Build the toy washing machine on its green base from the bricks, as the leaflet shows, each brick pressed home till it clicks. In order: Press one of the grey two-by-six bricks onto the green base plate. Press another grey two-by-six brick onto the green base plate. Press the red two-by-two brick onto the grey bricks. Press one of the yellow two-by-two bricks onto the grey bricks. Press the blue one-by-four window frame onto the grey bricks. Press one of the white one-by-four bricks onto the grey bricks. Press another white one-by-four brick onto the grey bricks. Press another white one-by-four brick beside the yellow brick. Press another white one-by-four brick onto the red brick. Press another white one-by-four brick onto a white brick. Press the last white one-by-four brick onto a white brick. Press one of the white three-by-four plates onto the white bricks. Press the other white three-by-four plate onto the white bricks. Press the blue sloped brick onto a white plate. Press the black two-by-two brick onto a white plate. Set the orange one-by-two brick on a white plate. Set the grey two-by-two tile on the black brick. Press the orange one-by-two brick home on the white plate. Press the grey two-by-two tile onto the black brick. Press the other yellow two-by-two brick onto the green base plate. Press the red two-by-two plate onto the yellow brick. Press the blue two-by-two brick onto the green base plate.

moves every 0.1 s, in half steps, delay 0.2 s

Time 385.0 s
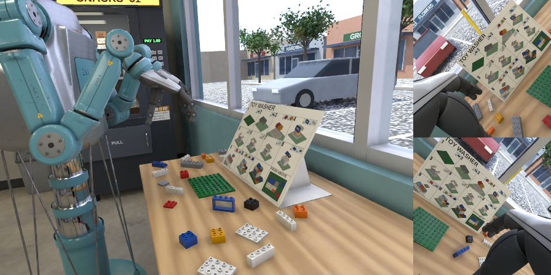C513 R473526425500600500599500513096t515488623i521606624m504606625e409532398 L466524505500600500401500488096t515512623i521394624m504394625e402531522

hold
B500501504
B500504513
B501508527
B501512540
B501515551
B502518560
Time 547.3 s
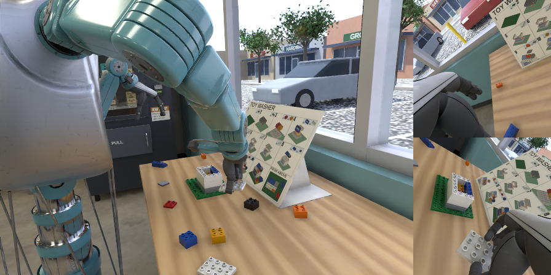C513 R511574415493600502528500596026t516519607i516576608m506545563e487492333 L442534506500600500426500433096t515512623i521394624m504394625e381542481

R475488577503464506500
R475490577501464506500
R477494579501464506500
R477500577501466506500
R476506575499466506500
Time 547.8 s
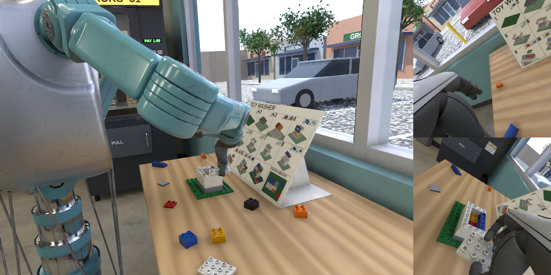C513 R504570436487599499494500600026t516519607i516576608m506545563e490510349 L442534506500600500426500433096t515512623i521394624m504394625e381542481

R479514563498472504500
R487526542500482502500
R492528519500490500500
R497516506
R500504502500500500500
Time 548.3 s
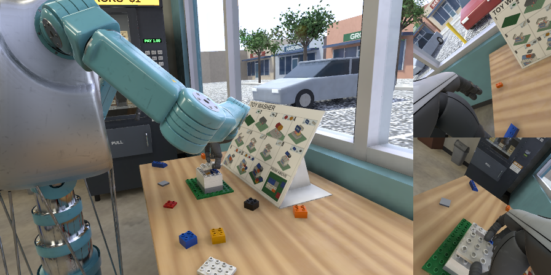C513 R499574451484599495470500595026t516519607i516576608m506545563e492519366 L442534506500600500426500433096t515512623i521394624m504394625e381542481

hold
hold
R502502496503500508500
R501504492506498515500
R499510494505498511500
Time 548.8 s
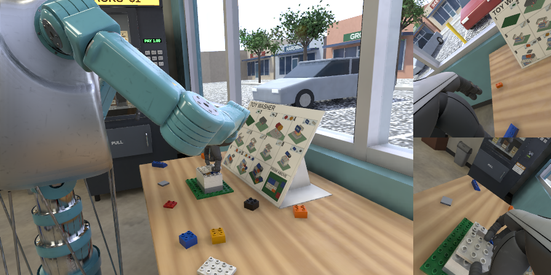C513 R499575452483598495469500595026t516519607i516576608m506545563e491520366 L442534506500600500426500433096t515512623i521394624m504394625e381542481

R500514498
R500512500
R500506500
R500504500
hold
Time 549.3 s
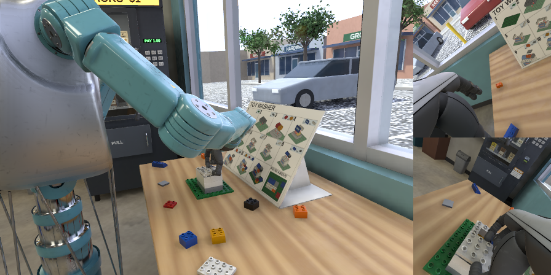C513 R499578451477597498468495595026t516519607i516576608m506545563e490521367 L442534506500600500426500433096t515512623i521394624m504394625e381542481

hold
Rt499506499i501492498
R500500500t500502500i501497500
Rt500499500i500501500
Rt499499500i500502500
Rt499498500i500503500
hold
Rt500499500
Rt501499500m500499505
Rm500500506
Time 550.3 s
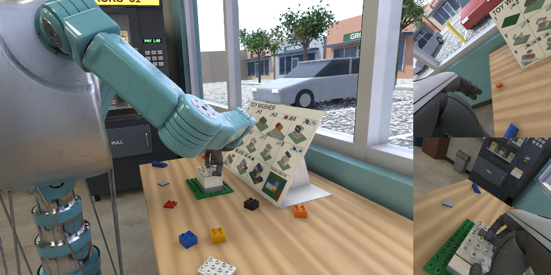C513 R499578451477597497468495595030t515517607i516579608m506545563e490521367 L442534506500600500426500433096t515512623i521394624m504394625e381542481

Rt500499500m500500506
R500498500m500500506
Rm500499505
Rm500499504
hold
